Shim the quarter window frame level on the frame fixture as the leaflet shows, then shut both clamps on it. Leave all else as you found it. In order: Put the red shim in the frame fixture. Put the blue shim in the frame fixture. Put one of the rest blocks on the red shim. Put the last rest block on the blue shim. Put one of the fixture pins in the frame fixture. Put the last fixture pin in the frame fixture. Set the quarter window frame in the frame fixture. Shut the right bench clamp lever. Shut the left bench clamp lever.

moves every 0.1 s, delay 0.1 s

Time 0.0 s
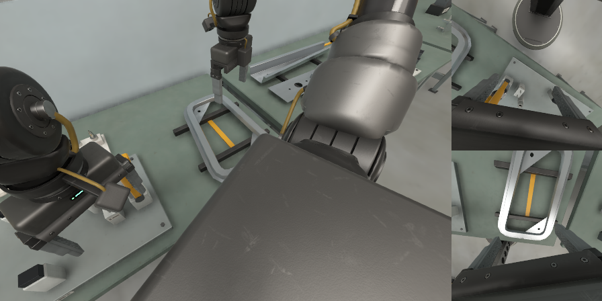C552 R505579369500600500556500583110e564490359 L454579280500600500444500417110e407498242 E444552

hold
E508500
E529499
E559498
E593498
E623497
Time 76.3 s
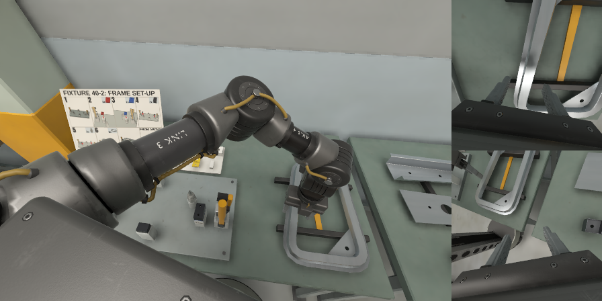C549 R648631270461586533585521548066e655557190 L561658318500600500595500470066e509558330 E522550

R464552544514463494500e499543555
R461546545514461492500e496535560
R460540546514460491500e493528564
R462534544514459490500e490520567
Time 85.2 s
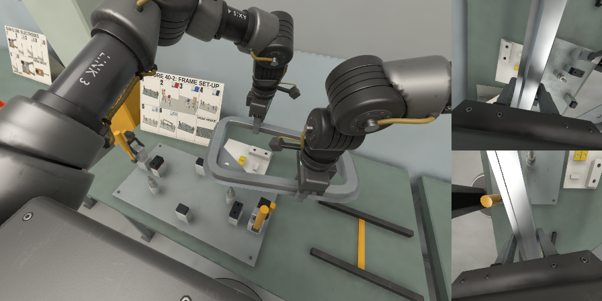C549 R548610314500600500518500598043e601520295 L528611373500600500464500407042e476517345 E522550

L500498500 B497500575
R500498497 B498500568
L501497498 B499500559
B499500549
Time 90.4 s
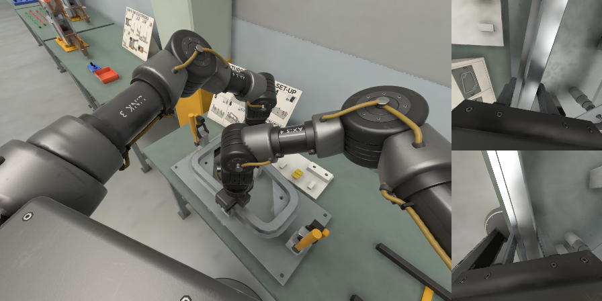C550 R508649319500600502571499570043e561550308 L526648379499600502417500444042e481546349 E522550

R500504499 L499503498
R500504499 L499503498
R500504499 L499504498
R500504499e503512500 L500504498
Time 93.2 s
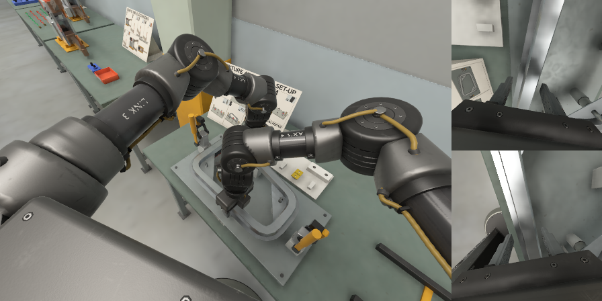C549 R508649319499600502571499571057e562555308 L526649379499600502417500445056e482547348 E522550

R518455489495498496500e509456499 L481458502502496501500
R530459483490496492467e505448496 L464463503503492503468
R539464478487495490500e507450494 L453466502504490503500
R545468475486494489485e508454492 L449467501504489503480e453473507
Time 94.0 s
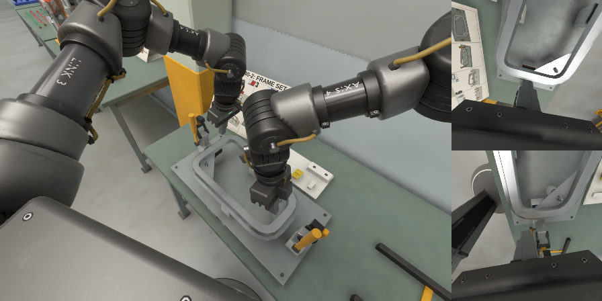C549 R534622305521595479562504578000e569523305 L498623380492599510431502428000e453525353 E522550

R534495475e519493496 L453494508504491503500
R529499474e524497496 L462496514502495502500
R528502472499500499500e526499496 L470499520501498502500
R530503470e526501495 L474501524
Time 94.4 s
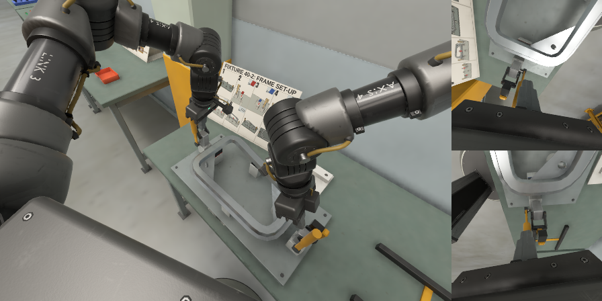C549 R550620293529592472560506580000e577519303 L477620384486598514441503420000e440523353 E522550

R530506470498500499500 L475503526501500501500
R531511470498500499500 L473504527
R529516472498500498500 L471509530502500502500e488513502
R526520475 L471514530502500502500e490520504
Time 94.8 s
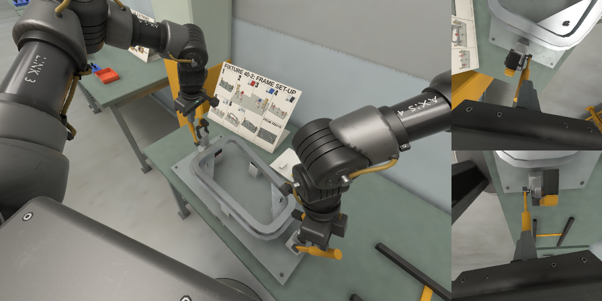C549 R561623282529591470560507580000e587520302 L466621395485598515441503420000e434524353 E522550

R525524476 L471520530502500502500
R524526477498500499500 L473524529502500502500
R525528477 L477526526502500502500
R525529478499500499500 L480527522503500502500
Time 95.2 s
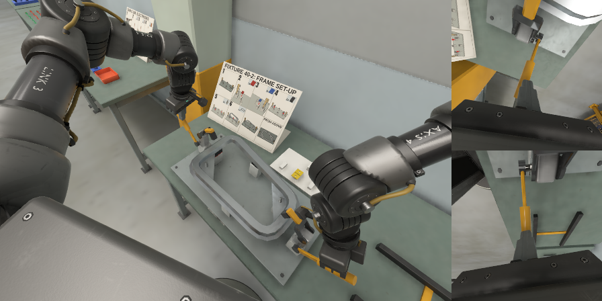C549 R571633272531590469560507580000e595529301 L455629406482597517441504420000e431532354 E522550

R522532482499500499500 L481529519503500502500
R516534488499500499500 L480531518502500502500
R510531493499500499500e502529501 L481533517502500502500
R505525497499500499500 L484533514502500502500
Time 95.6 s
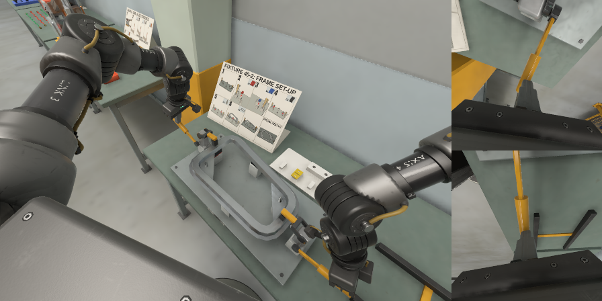C549 R578646266532589468560507580000e600543302 L447641414480596520440504420000e432541356 E522550

R501519499 L489529509
R499515500500500499500 L495523505501500501500
R499511500 L499517502501500501500
R499509501 L500514499501500501500
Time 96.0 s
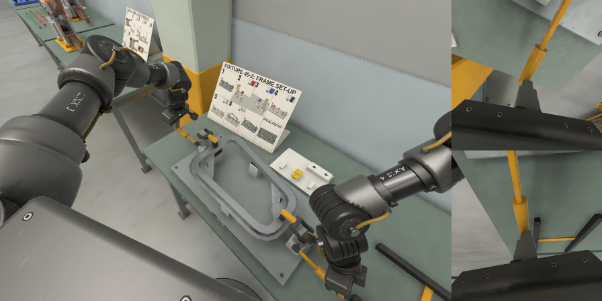C549 R579653265533588467560507580000e599551302 L444652417478595522440505420000e435551356 E522550

R499507501 L500511499
R500506501 L500509499
R500504501 L500509499
R500502501 L500509498
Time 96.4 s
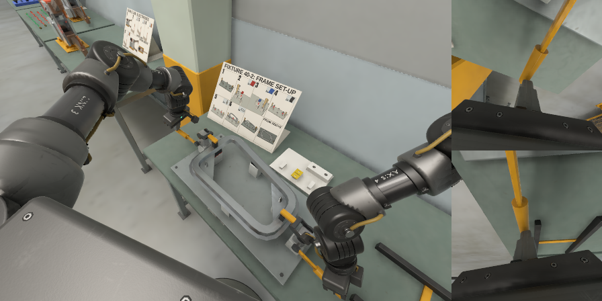C549 R579656265533588467560507580000e599554302 L444654417478595523440505420000e436553357 E522550

L500507498
hold
hold
hold
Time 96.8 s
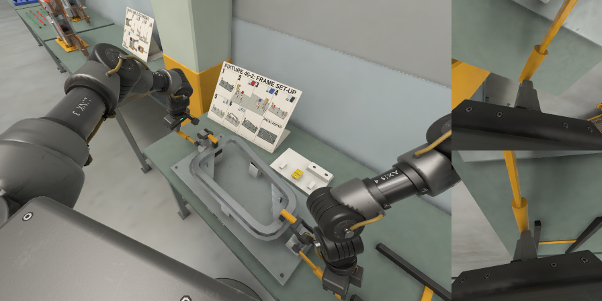C549 R579656265533588467560507580000e599554302 L444657416478595522440505420000e436554356 E522550

L501500500
R500497500 L501496500
R499486499 L502485500
R499473499500500500529 L502471500501500500530
R500461500 L503459498
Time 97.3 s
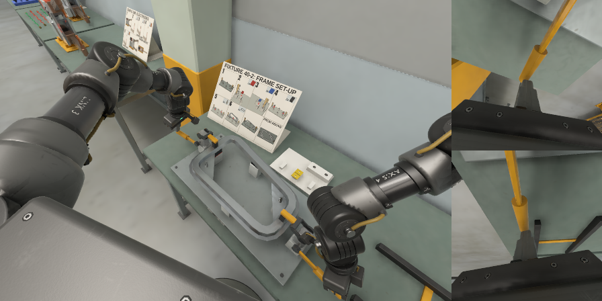C549 R579654265533588467560507580000e599552302 L444654416477595522440505420000e435553356 E522550

R501454499499500500540 L504452495500500500540
R500451499499500500540e502450493 L507450492500500500540
R499453499500500500540e500451491 L509453490499499501540
R499462499500500500540e500460491 L508463491499499501540
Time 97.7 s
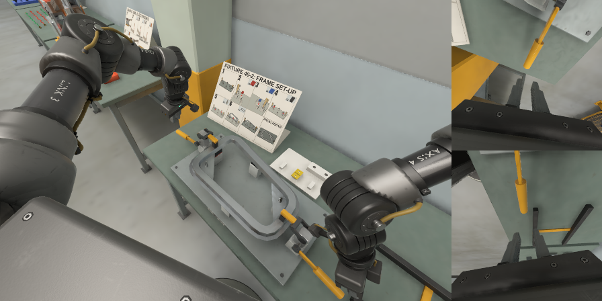C549 R579636265533588467560507580034e601535300 L446636415478595523440506420026e431539355 E522550

R500476499499500500540e501474493 L506476494500500500540
R500489499499500500540e500487497 L503489497500500500540
R499496500500500500533e500496499 L501498500500500500540
hold
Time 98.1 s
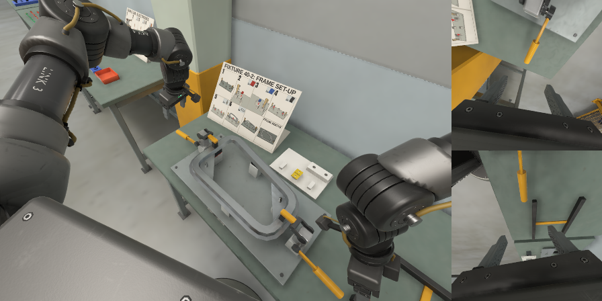C549 R579625265533588467560507580091e601523298 L448625412477595523441505420084e430532354 E522550

hold
L500499499
hold
hold
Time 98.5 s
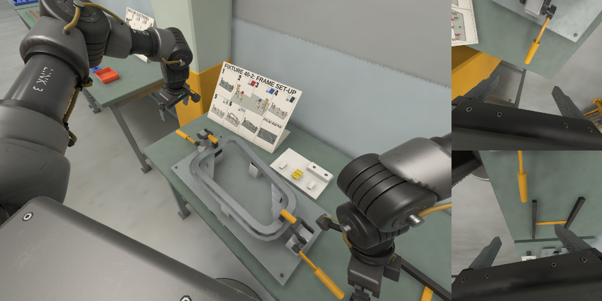C549 R579625264533589467560507580110e601523297 L448626412477595523441505420109e430532354 E522550

hold
hold
hold
hold
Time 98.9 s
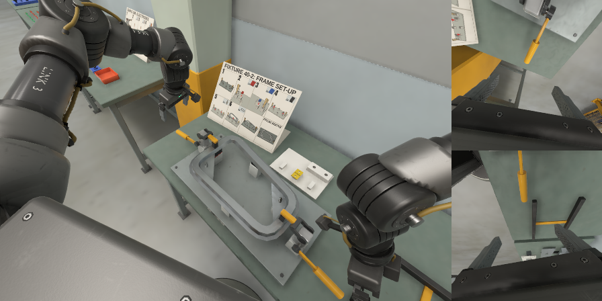C549 R579625264533588467560507580110e601523297 L448625412477595523441505420109e430532354 E522550

hold
hold
hold
hold
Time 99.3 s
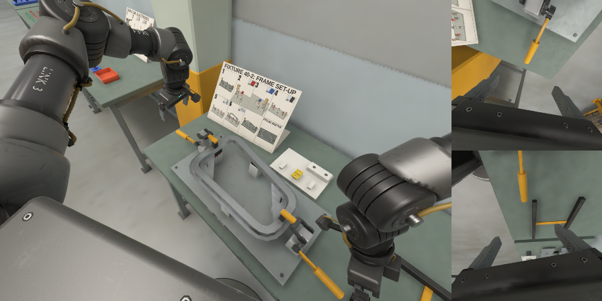C549 R579625265533588467560507580110e601523297 L448625412477595523441505420109e430532354 E522550

hold
hold
hold
hold
L500500500
done
